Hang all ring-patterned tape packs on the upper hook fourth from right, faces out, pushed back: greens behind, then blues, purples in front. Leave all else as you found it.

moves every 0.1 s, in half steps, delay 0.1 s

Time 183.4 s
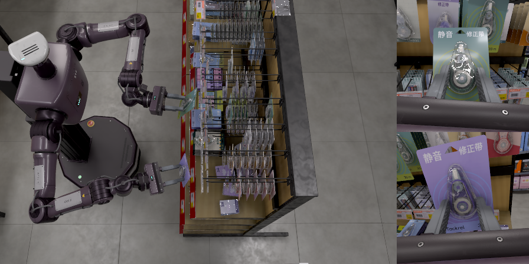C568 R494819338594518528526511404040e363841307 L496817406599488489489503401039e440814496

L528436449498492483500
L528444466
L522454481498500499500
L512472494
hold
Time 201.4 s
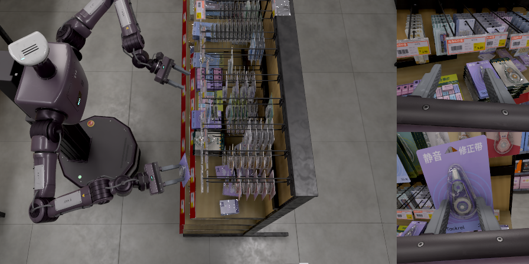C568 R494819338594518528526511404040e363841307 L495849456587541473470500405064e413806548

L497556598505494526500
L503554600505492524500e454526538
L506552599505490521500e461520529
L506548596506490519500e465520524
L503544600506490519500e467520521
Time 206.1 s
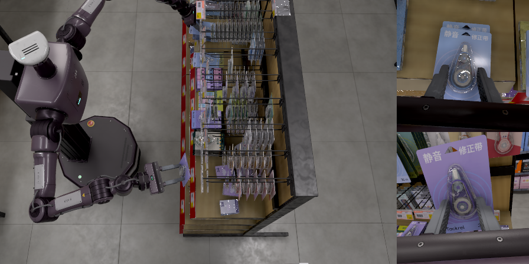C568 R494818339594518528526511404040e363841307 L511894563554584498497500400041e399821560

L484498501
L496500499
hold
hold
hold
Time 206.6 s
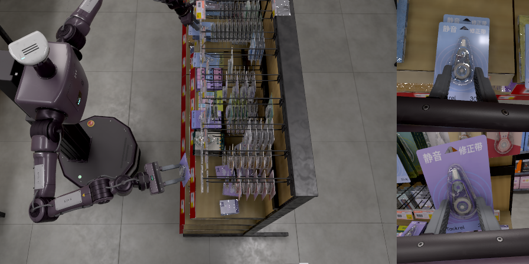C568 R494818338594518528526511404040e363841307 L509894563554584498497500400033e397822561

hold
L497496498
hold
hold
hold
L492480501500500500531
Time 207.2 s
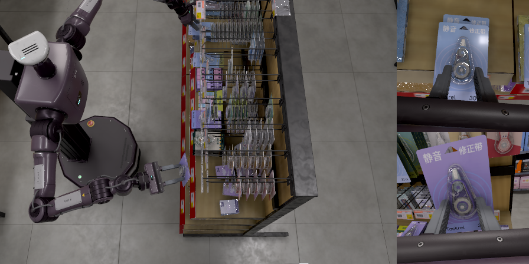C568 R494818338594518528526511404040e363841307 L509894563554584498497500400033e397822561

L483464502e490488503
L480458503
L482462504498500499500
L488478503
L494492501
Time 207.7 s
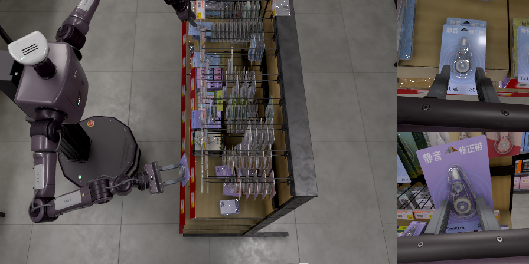C568 R494818339594518528526511404040e363841307 L505885564555584498497499400058e392820563

hold
hold
hold
hold
L508520499500498500500
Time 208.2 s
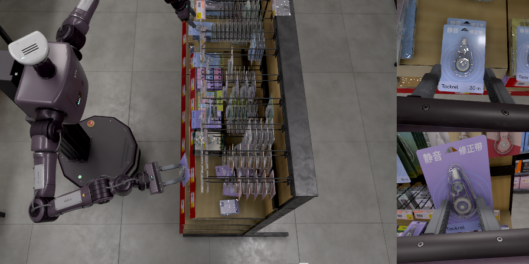C568 R494818338594518528526511404040e363841307 L505886564555584498497499400064e392820563

L521540498500494500500
L524546498502494501500
L520540497501496498500
L514530498501498498500
L510520500
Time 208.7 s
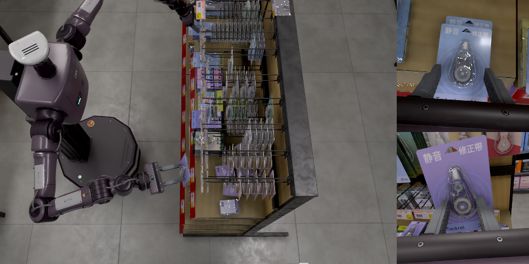C568 R494819338594518528526511404040e363841307 L511896564554584500501500400064e399821560

L506508499
hold
hold
L497498498500500500469
hold
hold
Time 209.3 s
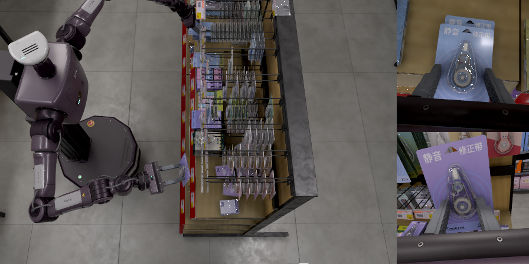C568 R494818338594518528526511404040e363841307 L512898563554584500501500400058e400822559

hold
hold
hold
L497494500
L490478500
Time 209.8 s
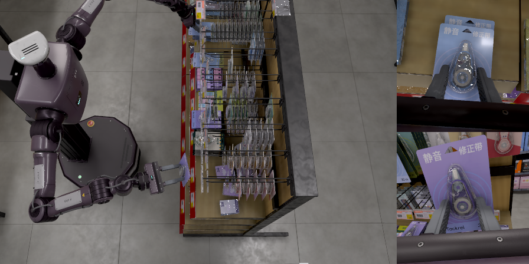C568 R494818338594518528526511404040e363841307 L512897563554584500501500400040e400822559

L483460500
L477458501
L478464499
L487480500
hold
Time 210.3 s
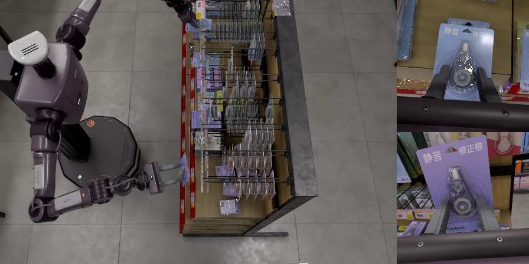C568 R494818339594518528526511404040e363841307 L507889563554584500501500400040e395821562

hold
hold
L496498499
hold
L493492482500502497500
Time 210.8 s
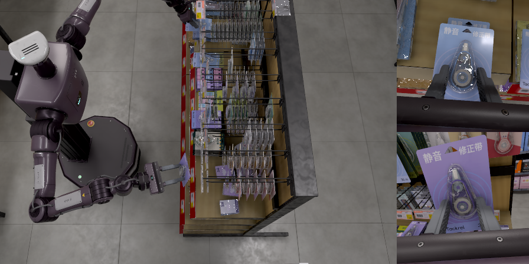C568 R494818338594518528526511404040e363841307 L507889563554584500501500400040e395821562

L487484453499504494500
L479476427500508493500e477498508
L475470409500510493500
L471470401498508493500
L468476399498506493500
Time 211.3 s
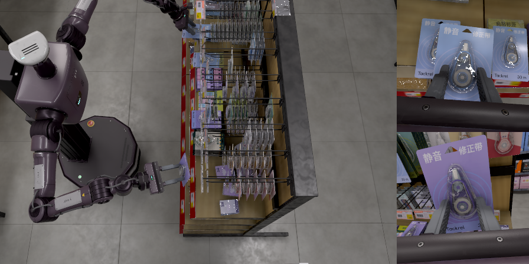C568 R494818338594518528526511404040e363841307 L502883543559581496494500400040e388822564

L468480399499506494500
L467482401499506494500
L465482399499506494500
L462482400499506494500e514488495
L464480401499506494500e522478491
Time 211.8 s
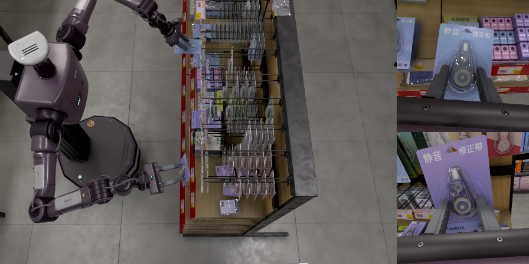C568 R494818338594518528526511404040e363841307 L493878515564577493489500401040e388821564

L466478402498506493500
L471476401499506492500
L477470401498508489500
L485462399495512486500
L491454401493514482500
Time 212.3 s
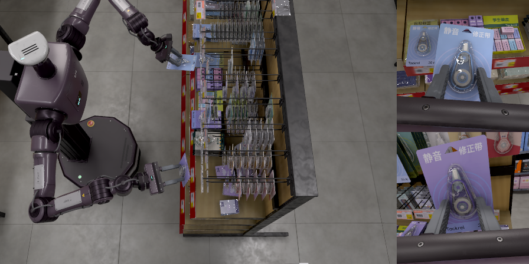C568 R494819338594518528526511404040e363841307 L486870488570570487482499402040e397815560

L496448402494514478500e538470476
L496444405492514477500
L498442406492514477500
L499442407493514475500
L502442410493512475500e545472459
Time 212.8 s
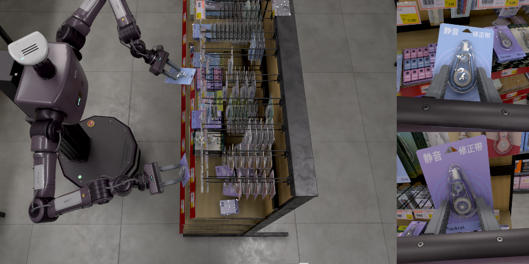C568 R494819338594518528526511404040e363841307 L486855461581553473469498405040e408808552

L504440411492508474500e549464447
L507438410493502472500
L508436412494498471500
L511436411493494470500
L514434414493490470500
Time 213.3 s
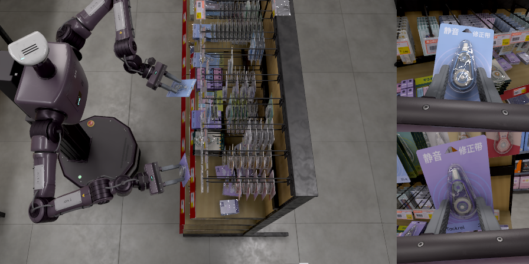C568 R494819338594518528526511404040e363841307 L488839435591528469468501405040e424798532

L515436416493486470500e569518384
L516438422491484468500e570558382
L516444428491482468500e563586382
L515446429491480468500e544590383
L514448431491480471500e523564395
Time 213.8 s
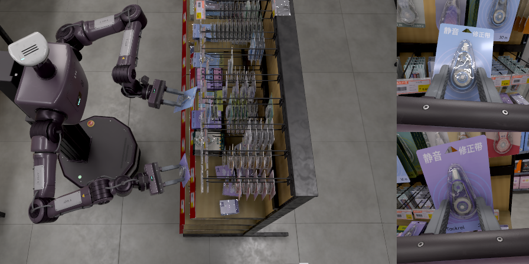C568 R494819338594518528526511404040e363840306 L494821410599496485485500401040e440814499

L512448434493480470500e506514412
L514444441493482472500e491466428
L523436449495488479500e484436438
L529438461497494488500
L531446475499498494500
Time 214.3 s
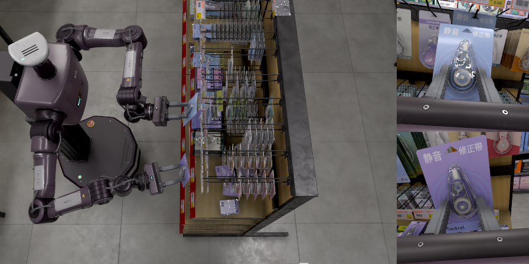C568 R494819338594518528526511404040e363840306 L501806395597478498497496400040e438809479

L523460489
L510480500
hold
hold
hold
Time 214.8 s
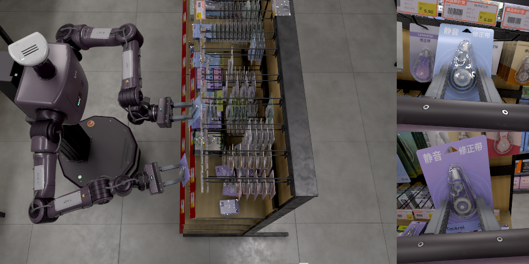C568 R494819338594518528526511404040e363840306 L503802394597478498497497400040e436804477

hold
hold
L498500506
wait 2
L496498505
hold
L498496503
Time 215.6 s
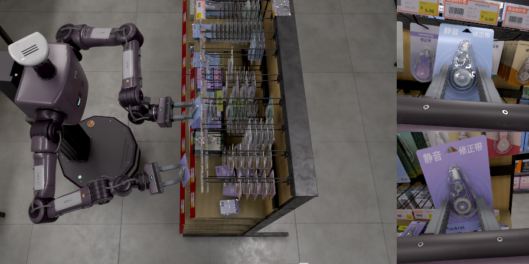C568 R494819338594518528526511404040e363840306 L503803394597478498497497400040e436804478

L500490500
L503484500
L503484500
L503486500
L504492501
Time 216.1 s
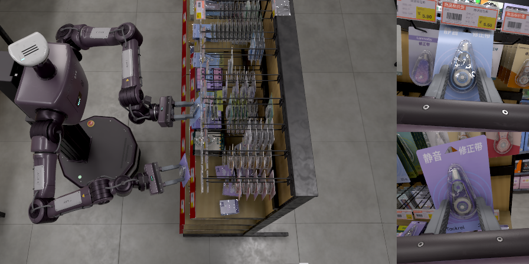C568 R494819338594518528526511404040e363840306 L505800393597478498497497400040e435801477

L508500503
L509504504
L512504504
L514504505
L512502504
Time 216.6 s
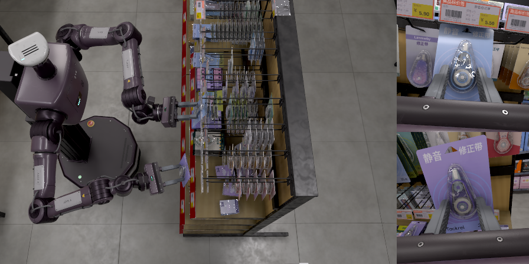C568 R494819338594518528526511404040e363840306 L508801393597478498497497400040e435800477

L506502505
hold
hold
L496498502
L498498503501500498500
L502500504500498493500
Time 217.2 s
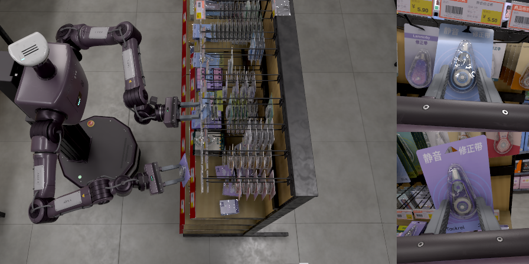C568 R494819338594518528526511404040e363840306 L510801394597477498497497400040e434799477

L505502504500498490500
L506502505498498489500
L508500506500498487500
L508502506500498487500
L511502506498498489500
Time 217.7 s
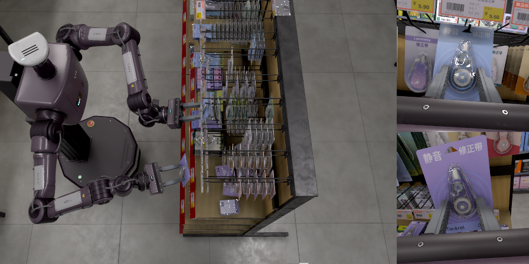C568 R494819338594518528526511404040e363840306 L513802394594466500499497400040e433798474

L514502505500496490500
L516500505501496488500e499508482
L519500504500496487500
L516500505498498489524
L508498506
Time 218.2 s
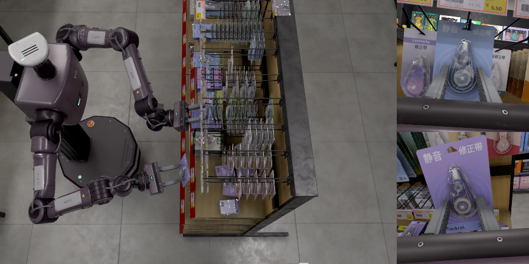C568 R494819338594518528526511404040e363840306 L518803394590456502501497400040e432799469

hold
hold
hold
hold
L492502501
